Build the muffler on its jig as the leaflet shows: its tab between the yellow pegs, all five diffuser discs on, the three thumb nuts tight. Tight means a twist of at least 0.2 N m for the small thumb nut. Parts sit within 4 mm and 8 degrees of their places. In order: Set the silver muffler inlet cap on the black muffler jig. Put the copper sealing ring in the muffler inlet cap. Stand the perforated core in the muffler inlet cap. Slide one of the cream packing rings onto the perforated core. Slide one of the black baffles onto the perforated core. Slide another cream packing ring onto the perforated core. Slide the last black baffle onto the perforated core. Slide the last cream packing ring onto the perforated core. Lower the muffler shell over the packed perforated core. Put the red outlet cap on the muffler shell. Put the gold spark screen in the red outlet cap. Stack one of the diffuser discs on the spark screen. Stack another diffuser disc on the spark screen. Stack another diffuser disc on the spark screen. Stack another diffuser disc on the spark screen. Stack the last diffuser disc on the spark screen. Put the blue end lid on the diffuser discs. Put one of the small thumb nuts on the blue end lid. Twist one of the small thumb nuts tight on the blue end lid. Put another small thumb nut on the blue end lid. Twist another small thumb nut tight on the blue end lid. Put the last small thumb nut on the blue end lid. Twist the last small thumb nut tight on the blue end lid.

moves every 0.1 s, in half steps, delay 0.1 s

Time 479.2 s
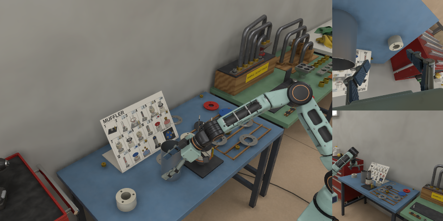C535 R494737487432574503494500400110e622654500

R401538476501492503500e416580493
R403546480501494503500e418588487
R405552481501494503500
R412556486502494501500
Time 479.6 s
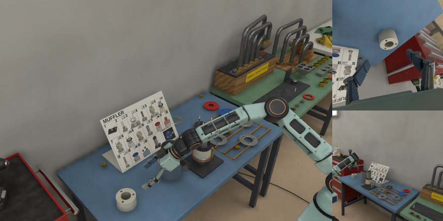C535 R473746481432573499501500400110e603672499

R424556492502496501500
R444548497501498503500
R466534502501498503500
R483514504
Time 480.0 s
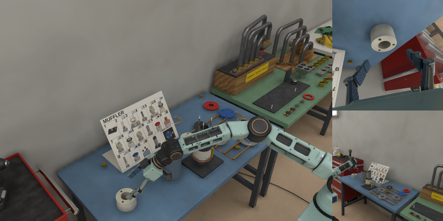C535 R456758478433574497505500400110e589690491

hold
R501500503
hold
hold
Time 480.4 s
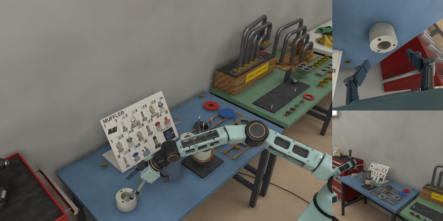C535 R454760478432573497505500400110e588692490

hold
R493530500
R487558501
R487574501
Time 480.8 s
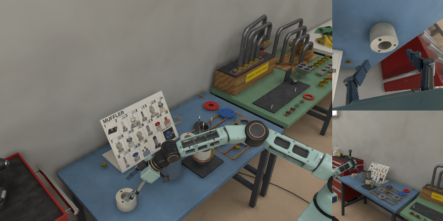C535 R454761479432573497505500400110e587694489

R493564503
R497548501e497536501
R499532502e501526503
R501514503e502508501
